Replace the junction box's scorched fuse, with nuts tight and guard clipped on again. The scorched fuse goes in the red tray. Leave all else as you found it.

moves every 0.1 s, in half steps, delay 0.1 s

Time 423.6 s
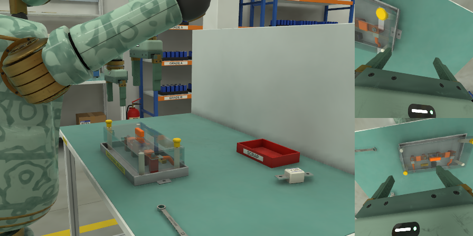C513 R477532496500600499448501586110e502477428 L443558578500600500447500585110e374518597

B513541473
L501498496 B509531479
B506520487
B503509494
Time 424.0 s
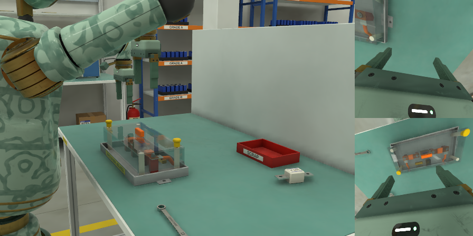C513 R476531504500600499454501589110e497477433 L447558588500600500453500588110e379518610

hold
hold
hold
hold
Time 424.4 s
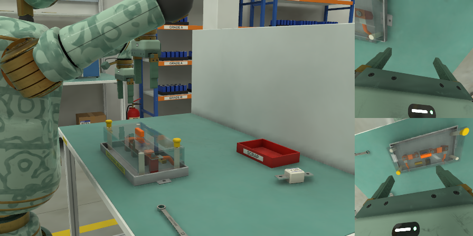C513 R476531504500600499454501589110e496477434 L448558588500600500453500588110e381518612

hold
hold
hold
R498502499499500502500
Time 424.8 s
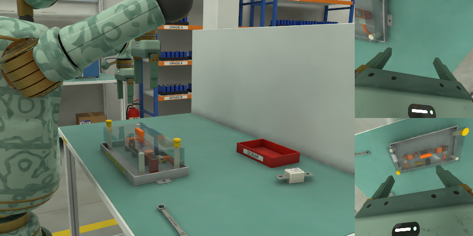C513 R476531504500600499454501589110e496477434 L448558588500600500453500588110e381518612

R495506497500504506500e502502492
R488514491503508513500e503502482
R481520485505514522500e504504470
R473524485507520529500e506508462
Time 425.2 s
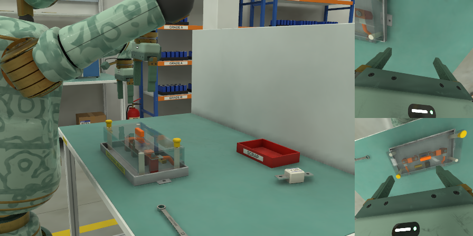C513 R474534503493600500458496591110e497478433 L448558588500600500453500588110e381518612

R465526485509526537500e505510456
R458524487511536546500e503510449
R455516490511546554500e503516441
R455506497511556561500e502524436
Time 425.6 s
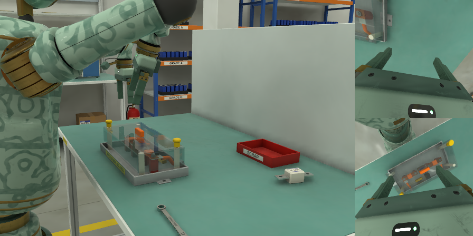C513 R465540500460590515491479597110e498481420 L448558588500600500453500588110e381518612

R463498507510568565500e499526434
R478490515507576570500e495526433
R497484520504584571500e491526425
R519484522500588572500e488530427
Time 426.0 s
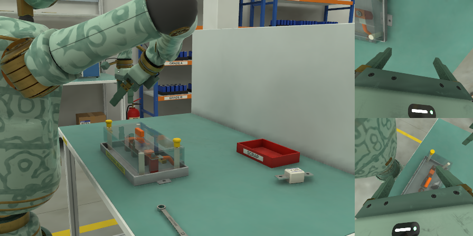C513 R460539502439565545546483587110e497484409 L448558588500600500453500588110e381518612

R541490517496590571500e485532432
R558502509493590568500e481532437
R566514499489584565500e481532439
R568526487487576559500e480532449
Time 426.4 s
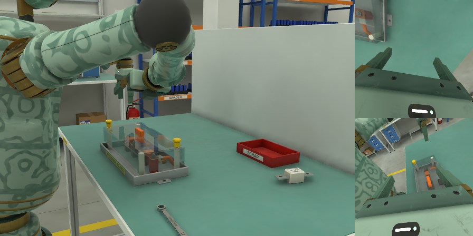C513 R470538505456539581590524537110e494491394 L448558588500600500453500588110e381518612

R559534478486568552500e479524453
R548536475486556544500
R538534475487544534500
R526526480490532524500
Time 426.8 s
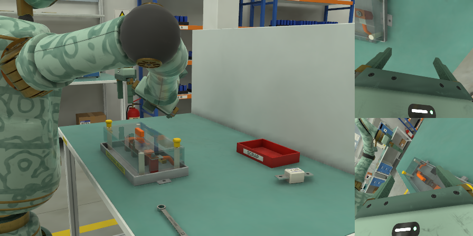C513 R483546501484536592580559490110e490497384 L448558588500600500453500588110e381518612

R511516488495518513500
R503506495
hold
R500498500500500500500
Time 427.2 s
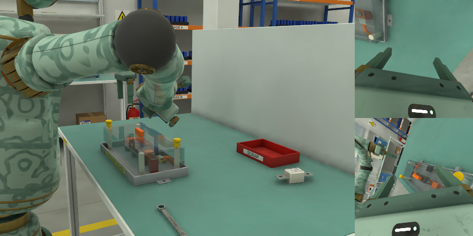C513 R485549498492538592573565479110e488499381 L448558588500600500453500588110e381518612

hold
R498500499
hold
R500498500
R507498504498504501500
R521500507497512505500
R536500512495522511500
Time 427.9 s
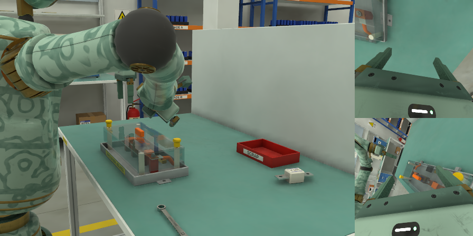C513 R487549499494539592571566477110e489498382 L448558588500600500453500588110e381518612

R550500513494530517500
R561500514493538521500
R569502514492548525500e517508523
R574504511490554529500e518510525
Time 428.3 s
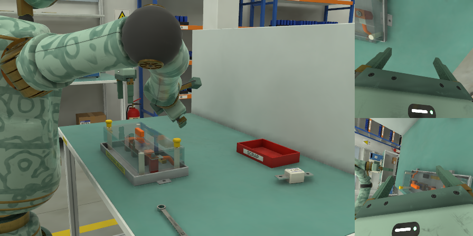C513 R497549501508543590557572460110e491497385 L448558588500600500453500588110e381518612

R575508505489560534500e519504532
R568512501486564538500e522504535
R555516494485566542500e522510541
R541520486485566544500e522516543
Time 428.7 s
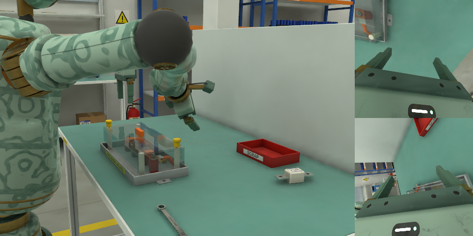C513 R513551503533556576513577438110e495498392 L448558588500600500453500588110e381518612

R523522481483564543500e521516545
R503520480480560544500e520516549
R485516478478556544500e518518548
R471512476474550543500e518520544
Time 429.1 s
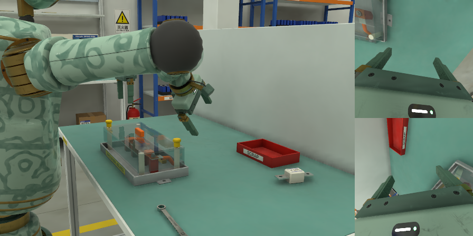C513 R518556499540577549457563436110e500502401 L448558588500600500453500588110e381518612

R461506475473542540500e516524543
R454500478474534537500e513528545
R452494479477528533500e510524540
R455488482478520529500e507522535
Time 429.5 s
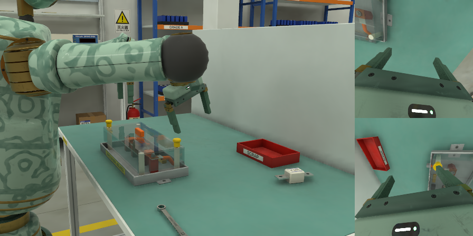C513 R509557494523596519419529448110e503508413 L448558588500600500453500588110e381518612

R460484486479512524500e506522533
R466484489484508521500e505520528
R473486491487506517500e504518524
R481488493491502512500e502514517
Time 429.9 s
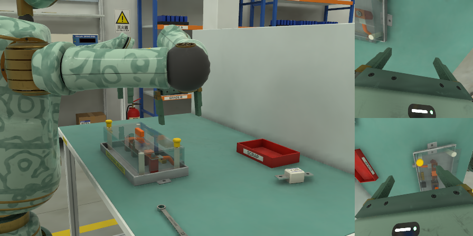C513 R501554491506600504412507454110e504513419 L448558588500600500453500588110e381518612

R486492496494500507500e501510513
R490496497497500505500e500506508
hold
hold
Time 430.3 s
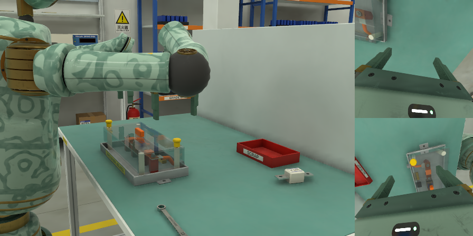C513 R498552490501600500411501454110e505514420 L448558588500600500453500588110e381518612

hold
R501504498501500498460 L495498480500520500460
R501510496501500498460 L489498456500544500460
R502518494500500500460 L487498432500570500460
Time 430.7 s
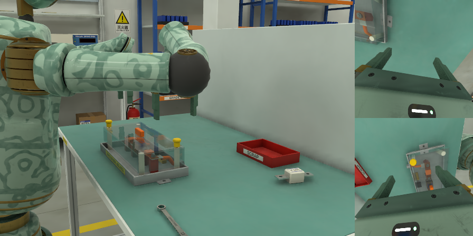C513 R498553490501600500411501454092e504514420 L448558587500600500459500591101e381518612

R502522494500502500472 L485498415500588500471
R502524494 L482500409500594500500
R500524494500500500500 L481500406500596500500e547522487
R502522494 L480496404500596500500e558522484
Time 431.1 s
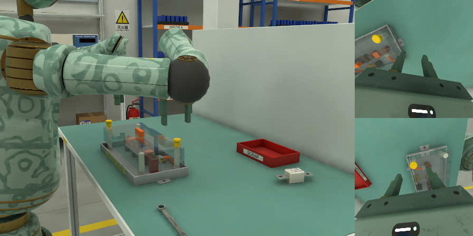C513 R499557489501600500411501455049e504518419 L444558569501600500520500598042e387520611

R501518496 L481496406500594500500
R501512498 L484500419499584502500e557504480
R501506498 L488508435499566502500e546506481
R501504498 L494520461498538499500
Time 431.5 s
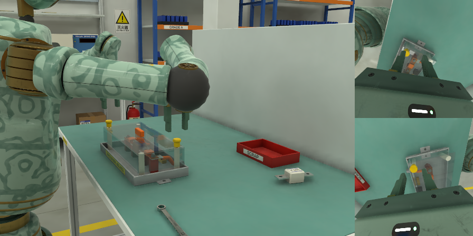C513 R499562488501600500411501455042e504521418 L439558548500600501583499556042e402523606

R500504500 L498530485498514499500
R500502500 L501524498
R500502500 L500510500
L499502498
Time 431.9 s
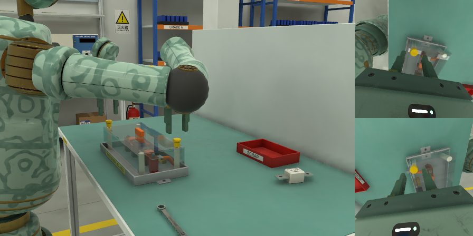C513 R500563488501600500411501455042e504522417 L439563545501600500589499546042e403528605

L499500498500500500500
L500500500
hold
hold
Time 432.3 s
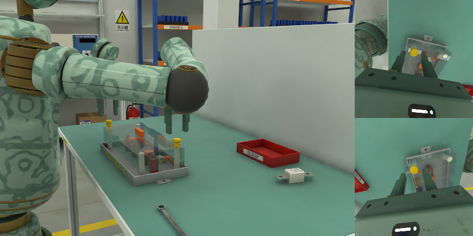C513 R500563488501600500411501455042e504522417 L439563544501600500589500546042e403528604

hold
R498498499
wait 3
L498502499
R500500500e494500500 Le491502494
Re488496499 Le486500490
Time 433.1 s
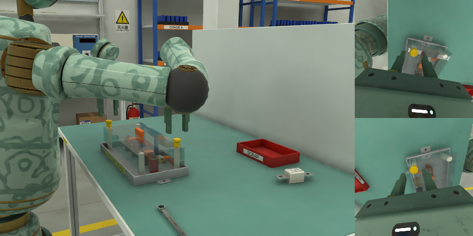C513 R500563488501600500411501455042e504522417 L438564544500600500589500546042e403528604

Re486494498 L498498499e484498490
R496500499e488494497 Le486498490
R498498499e492494498 L500498500e489498493
Re496496499 Le495498497
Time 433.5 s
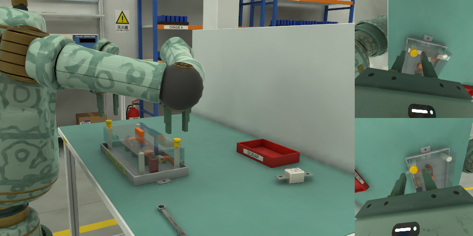C513 R499563488501600500411501455042e501521417 L438563545500600500589500546042e400528602

hold
hold
R500516500 L500512500
R501532498 L501526498
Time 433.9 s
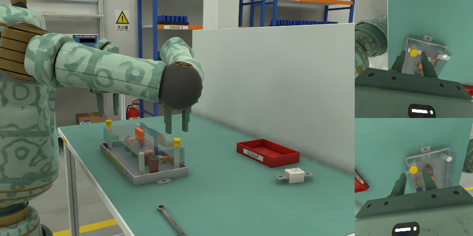C513 R500563488501600500411501455042e501520417 L439563545501600500589500546042e399528602

R500534500 L502530499
R500530500 L502528501
R498522499 L498522499
R498514499 L496512499
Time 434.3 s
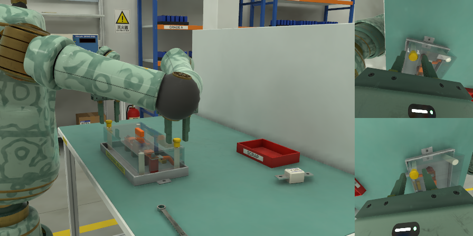C513 R500571488501600500411501455042e499526417 L439571544500600500589500546042e397534601

L498504499
hold
hold
R499498498500500500460 L498500499500500500460
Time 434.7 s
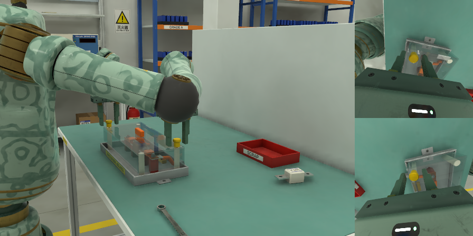C513 R500572488501600500411501455042e499526417 L439571544501600500589500546042e396535600

R499500498500500500460 L498500499500500500460
R500500500500500500476 L500498500500500500473
L500498500
R500498500
R500494500 L500494500
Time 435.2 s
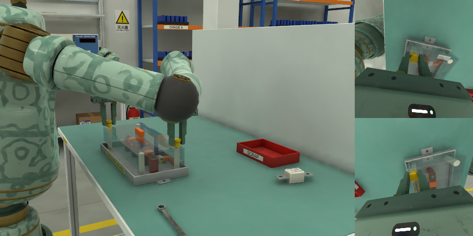C513 R499572488501600500411501455023e499526417 L439571544501600500589500546022e396535600

R500488500 L498488499
R500480500 L498480499
R498476499 L498480499
R498472499 L500476500e508484502
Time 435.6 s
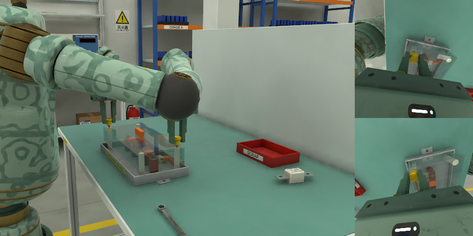C513 R500570488501600500411501455023e499525417 L439569544501600500589500546022e397533601

R498470499 L500470500e510480503
R498476499 L499474498
R499484498 L499484498
R501492498 L500492500
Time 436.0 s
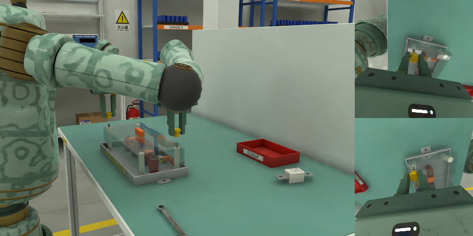C513 R499564488501600500411501455023e500521417 L439564544501600500589500546022e399528602

R500496500
hold
hold
R519500484 L487498519
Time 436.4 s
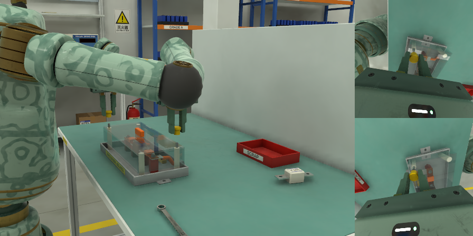C513 R499563488501600500411501455023e501520417 L439563544501600500589500546022e399528602

R542500465 L474498545
R566500447e489510454 L462498575
R582502432e486512449 L454500596
R582512430 L455512594501500502500
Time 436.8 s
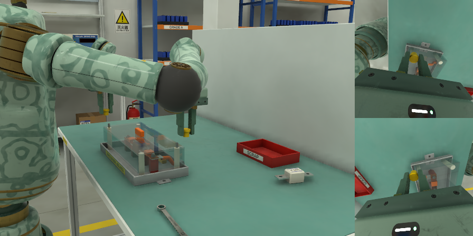C513 R508563481501600500411501455023e499521410 L434562554501600499589500546022e387527606

R576524437 L461528579
R553538454 L476542554e433518495
R527550474 L487552528e459530489
R511560490 L493560511
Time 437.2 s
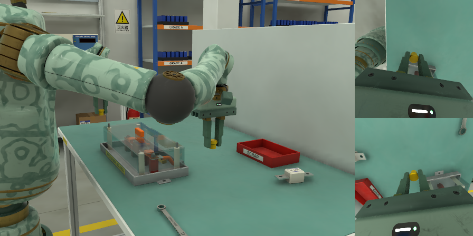C513 R525570467500600500411500455023e495526402 L426570572500600499589501546022e364530608

R502564499 L497564503
R500562500 L500562500
R500560500 L502558499
R498558499 L502554499
